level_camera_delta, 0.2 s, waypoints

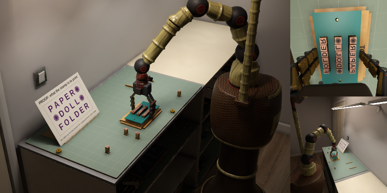R -14 1269 1982, 1 100 0, -87 1 50, 107. Base. Camera 2228, 0 51 86, 100 0 0

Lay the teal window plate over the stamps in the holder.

R500504500500500500490 B500500500
